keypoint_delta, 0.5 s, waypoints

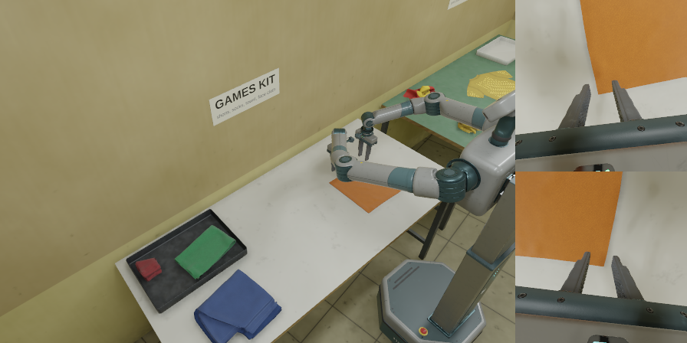R 535 1546 1685, 2 100 -4, -57 5 82, 42. L 360 1546 1566, 3 100 -4, 56 -5 -83, 42. Base. Camera 1625, -4 70 72, 100 6 0

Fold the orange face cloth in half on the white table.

R499565501500500501500500501 L500565501500501499500501499 B500500500
